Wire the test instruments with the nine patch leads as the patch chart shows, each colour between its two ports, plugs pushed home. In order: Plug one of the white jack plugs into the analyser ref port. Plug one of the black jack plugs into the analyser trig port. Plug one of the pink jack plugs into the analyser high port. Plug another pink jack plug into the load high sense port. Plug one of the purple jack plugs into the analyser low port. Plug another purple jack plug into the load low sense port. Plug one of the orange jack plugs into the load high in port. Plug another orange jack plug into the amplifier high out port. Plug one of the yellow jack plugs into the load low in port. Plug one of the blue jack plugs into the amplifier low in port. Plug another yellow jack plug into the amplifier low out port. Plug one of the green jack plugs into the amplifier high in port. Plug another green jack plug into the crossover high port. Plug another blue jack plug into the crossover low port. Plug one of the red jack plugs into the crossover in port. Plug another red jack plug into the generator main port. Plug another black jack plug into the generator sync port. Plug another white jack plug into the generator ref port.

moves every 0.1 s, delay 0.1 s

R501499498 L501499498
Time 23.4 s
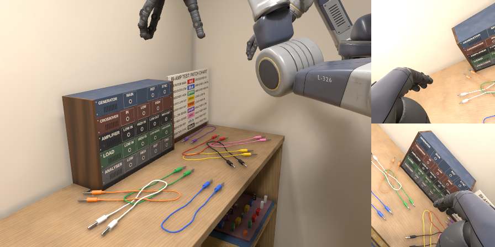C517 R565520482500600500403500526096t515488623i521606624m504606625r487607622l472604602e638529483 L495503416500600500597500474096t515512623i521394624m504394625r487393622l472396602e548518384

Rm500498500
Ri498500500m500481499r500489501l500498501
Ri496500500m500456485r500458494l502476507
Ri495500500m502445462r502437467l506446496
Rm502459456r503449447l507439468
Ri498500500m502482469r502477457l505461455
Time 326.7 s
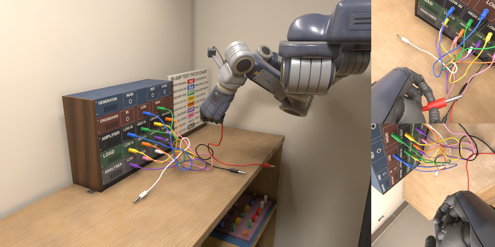C517 R530536513438469427468594488012t517528607i517566608m507544574r490541566l479539559e644554566 L523566477527565571578442524001t518465606i519443608m506455563r490457555l478458551e590554482

R463519477498500502500 L453503505498484494500e478451517
R463518478498500502500 L452504509498484494500e478457512
R463519478498500502500 L451504509498484494500e471473507
R463519478497500501500 L451504509498483493500e468489504
R463518479497500501500 L451505510498483493500e466495501
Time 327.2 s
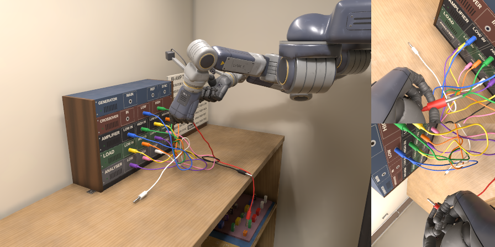C517 R509547502440463428464592483012t517528607i517566608m507544574r490541566l479539559e624560563 L496568481514565575559434546001t518465606i519443608m506455563r490457555l478458551e574530491

R465517480498501502500 L451505510498483494500e466497499
R471515483498501502500 L456505509499486495500e469497498
R479511487 L465505508499489496500
R488506492 L473506508500493498500e478505496
L479507509500497499500e483510496
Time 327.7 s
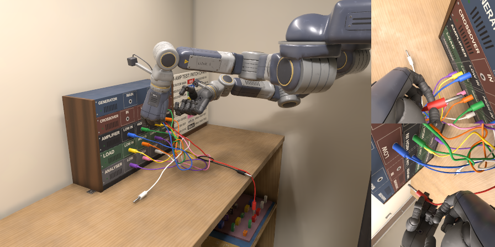C517 R493555493441459430462590479012t517528607i517566608m507544574r490541566l479539559e609565555 L472571487502566575537430561001t518465606i519443608m506455563r490457555l478458551e557528490

L483508509500499500500
L485508509t502488494i502511494
L490506506t501491495i501509495m500499499
L496502502t501494497i499506497
L500500500i498507496
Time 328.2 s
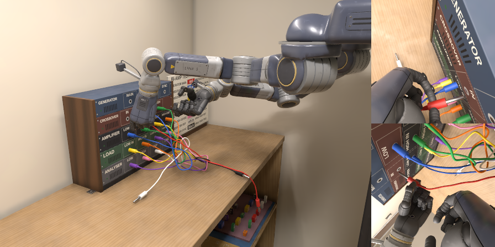C517 R493555493441459430462590480012t517528607i517566608m507544574r490541566l479539559e608565554 L464575491501566575536429561002t518465606i520443608m506455562r490457555l478458551e549531489

L501499499
Li501507496m500501501
hold
hold
hold
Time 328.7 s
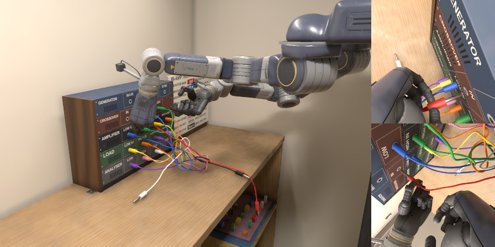C517 R493555493441459430462590480012t517528607i517566608m507544574r490541566l479539559e608565554 L464575491501566575536429561002t518466606i518443608m506455563r490457555l478458551e549532489

hold
hold
hold
hold
hold
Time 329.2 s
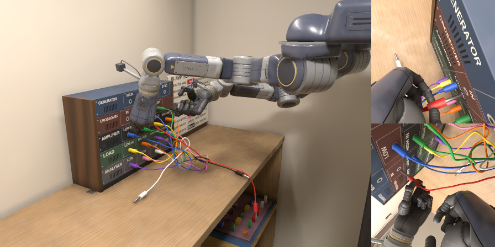C517 R493555493441459430462590480012t517528607i517566608m507544574r490541566l479539559e608565554 L464575491501566575536429561002t518466606i518443608m506455563r490457555l478458551e549532489

hold
hold
hold
hold
hold
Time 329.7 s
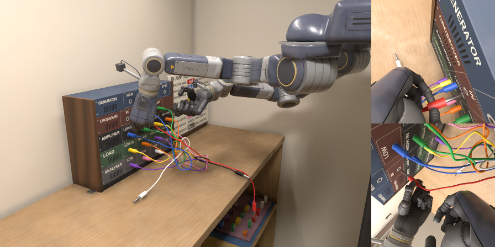C517 R493555493441459430462590480012t517528607i517566608m507544574r490541566l479539559e608565554 L464575491501566575536429561002t518466606i518443608m506455563r490457555l478458551e549532489

L500500499
L498500500
L496499501
L495499501
L496499501
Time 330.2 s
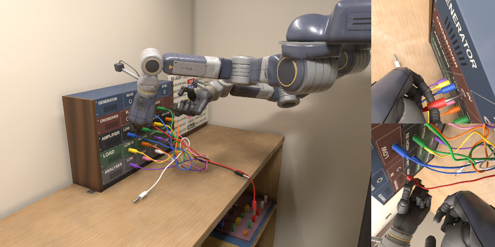C517 R493555493441459430462590480012t517528607i517566608m507544574r490541566l479539559e608565554 L462575492501566575536429561002t518466606i518443608m506455563r490457555l478458551e548532488

L497499501
L498499501500499501500
L498498500501497502500
L498498500502496503500
L498499501503496504500
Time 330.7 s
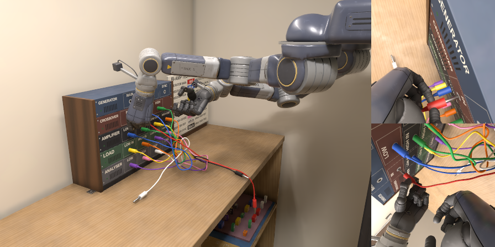C517 R493555493441459430462590480012t517528607i517566608m507544574r490541566l479539559e608565554 L460575493497565576535430562002t518466606i518443608m506455563r490457555l478458551e548532488

L498500501503495505500
L498499501503495505500
L498499502503496504500t501493497
Lt502491496i502509495
Lt502489494i502511493
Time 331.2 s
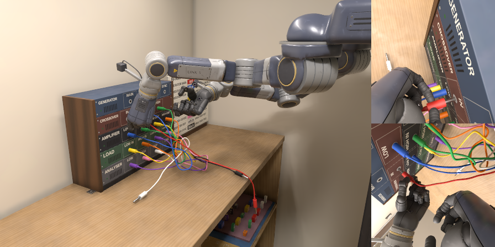C517 R493555493441459430462590480012t517528607i517566608m507544574r490541566l479539559e608565554 L459575494486560579536429561002t518466606i518442608m506455563r490457555l478458551e552534489

Lt502487493i503512492
Lt502486492i503514491
Lt502484491i503515490
hold
hold
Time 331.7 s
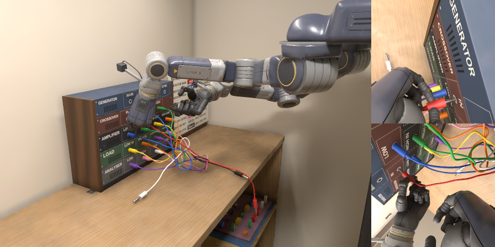C517 R493555493441459430462590480012t517528607i517566608m507544574r490541566l479539559e607565554 L459575493486560578536429561002t518465605i519442607m506455563r490457555l478458551e552534489

hold
hold
hold
hold
L497498502
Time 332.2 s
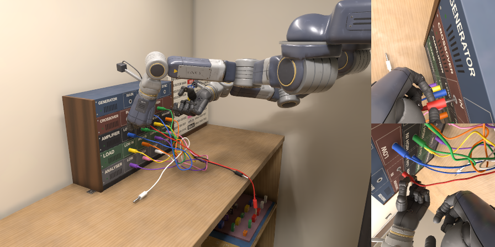C517 R493555493441459430462590480012t517528607i517566608m507544574r490541566l479539559e607565554 L459575494486560578536429561001t518465605i520442607m506455563r490457555l478458551e552534489

L495498504
L492498506
L491498506
L489497506
L488498507t505485492
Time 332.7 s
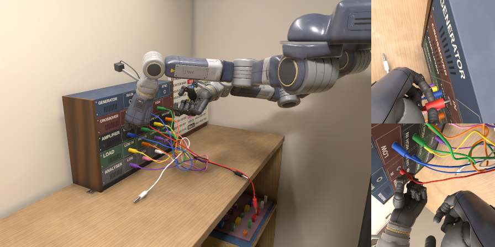C517 R493555492441459430462590480012t517528607i517566608m507544574r490541566l479539559e607565554 L456575495486561578535429561001t516465605i519442608m506455563r490457555l478458551e550534488

L488498508
L490499506t504485492
hold
L495498503
hold
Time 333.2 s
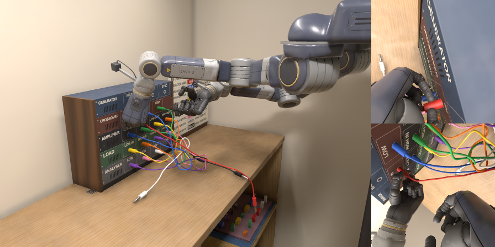C517 R493555492441459430462590480012t517528607i517566608m507544574r490541566l479539559e607565554 L454575497486561578535429561001t515465605i519442608m506455563r490457555l478458551e547534488

hold
hold
hold
R507499510 L497499502
R515498521501500501500 L499499500t504489495i502513493e502496501
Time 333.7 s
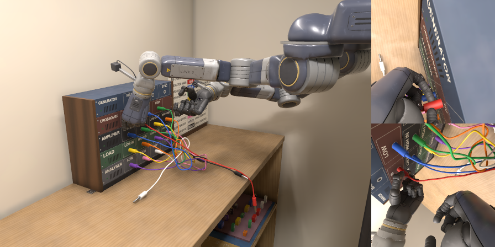C517 R494555493441459430462590480012t517528607i517566608m507544574r490541566l479539559e607565554 L454575497486560578535429561001t514465605i519442608m506455563r490457555l478458551e547534488

R521498531502501501500 L500499500t501496498i500505498
R525497535502501501500 Lt500501500i500499500
R522497530502501501500e525501507 Lt500503501i500498500
R516497520 L500498499t500504501i500497500
R508498509 L501491491t500505501i500496500
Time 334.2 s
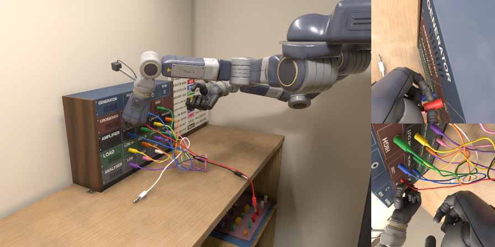C517 R505554510440461430460590483012t517528607i517566608m507544574r490541566l479539559e621567558 L454575497486560579536429561004t514467605i519440608m506455563r490457555l478458551e548533488

L503484482499502501500t502504500i500494500m500501505r500502504l500502504
R501499499 L512480481497507503500i499496500m500502507r500501504l500501503
L520479485495512505500t502501501m500501508r500502507l501502506
L524480490494515506500i499500500m500500506r500501504l501501503
L524483492494516506500t501500501m500499504l500500502
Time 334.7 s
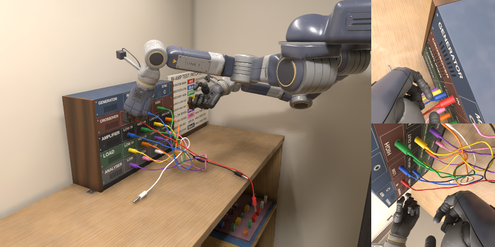C517 R506553511440461430460590483012t517528607i517566608m507544574r490541566l479539559e623567558 L460566489492564576548435559011t516471606i518434608m506457571r490459561l478460556e550531489

L524487493494516506500t501500500r500500502l500500502
L524491495494516506500e516501503
L525499498493515506500m500500501r500500502
L527506500493515505500r500500502l500500502
L527509502493515505500
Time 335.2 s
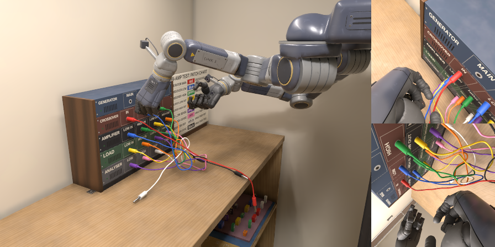C517 R506553511440461430460590483012t517528607i517566608m507544574r490541566l479539559e623567558 L474562487506573568571449549011t517471606i517434608m506456574r490460564l478461558e559532491

L526510502493515505500
L526510502493516505500r500500501l501500500
L527510502492516505500
L527510502492515505500
L527510502493515505500e525514494
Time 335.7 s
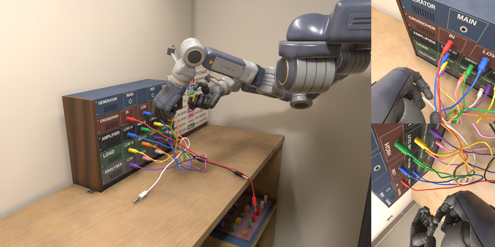C517 R506553511440461430460590483012t517528607i517566608m507544574r490541566l479539559e623567558 L489568488517583552588463531011t517471606i517434608m506456574r490460566l479461559e573542489

L527510502493515505500
L527510502493515505500
L527510502492515505500
L527511502492515505500
L527510502493515505500
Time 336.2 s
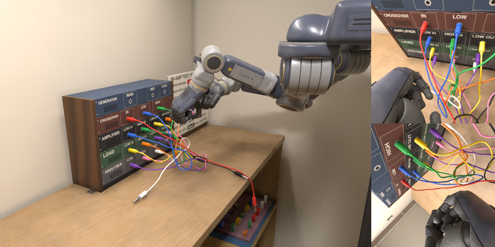C517 R506553511440461430460590483012t517528607i517566608m507544574r490541566l479539559e623567558 L503574489520591536596474511011t517471606i517434608m506456574r490460566l479461559e588551484

L527510502493515505500
L527511502492515505500
L528511502492516505500
L528510502493516505500e523514476
L528511502493515505500e522514473
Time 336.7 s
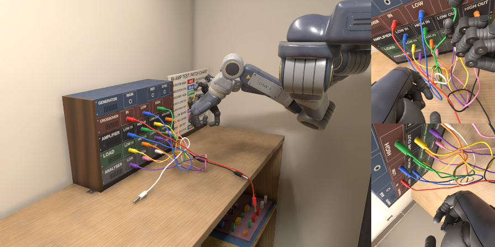C517 R506553511440461430460590483012t517528607i517566608m507544574r490541566l479539559e623567558 L520581490518597514597485482011t517471606i517434608m506456574r490460566l479461559e602562472

L528513502493514506500
L527515502493514507500
L528516502493514507500
L527516501494514507500
L521513500495511506500
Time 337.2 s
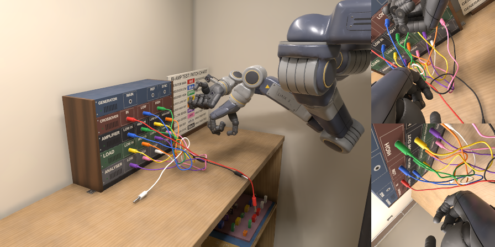C517 R506553511440461430460590483012t517528607i517566608m507544574r490541566l479539559e623567558 L535589491506600497590493457011t517471606i517434608m506456574r490460566l479461559e613573452

L514507501497507504500e486524472
L512506502498506503500e458540469
L512509500497507503500e452538470
L516511499496508504500e455529471
L523514501495511506500e453524470
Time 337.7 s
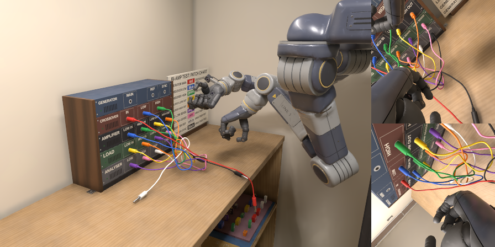C517 R506554511440461430461590483012t517528607i517566608m507544574r490541566l479539559e623567558 L542594492496599490583498444011t517471606i517434608m506456574r490460566l479461559e601590432

L528517501494513507500e454517472
L529518501493514507500e463510479
L529518501493514508500e473505485
L529518501493514508500e480503489
L529518501494514507500e484502493
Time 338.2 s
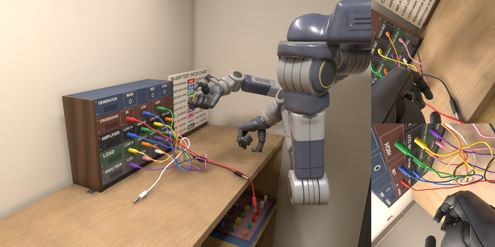C517 R506553511440461430460590483012t517528607i517566608m507544574r490541566l479539559e623567558 L557604493477596481566501425011t517471606i517434608m506456574r490460566l479461559e579598419

L528518501494514508500e488502496
L524519499493514509500t500503500i500498500e490501497
L517519498494513509500e489500495
L510520496494512510500
L505521494494512512500
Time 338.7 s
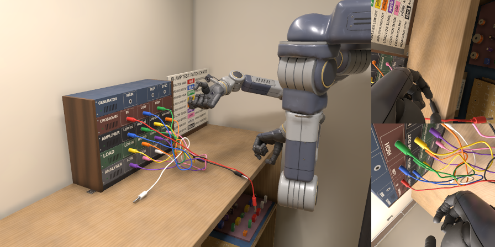C517 R506553511440461430460590483012t517528607i517566608m507544574r490541566l479539559e623567558 L569614493456587478544500410014t517474606i517432608m506456574r490460566l479461559e571599416

L501521493494511513500
L500522492495511512500
L501522493495511512500
L501522493494511512500
L500522493494511512500e494499492
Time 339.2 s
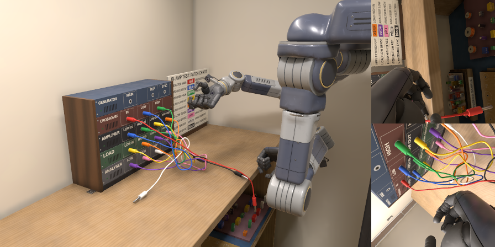C517 R506553511440461430460590483012t517528607i517566608m507544574r490541566l479539559e623567558 L568626489432571482524498403015t517474606i517432608m506456574r490460566l479461559e564598411

L500521492495511512500e496499491
L499519492495509511500
L501514494496507508500
L501509497498505505500
hold
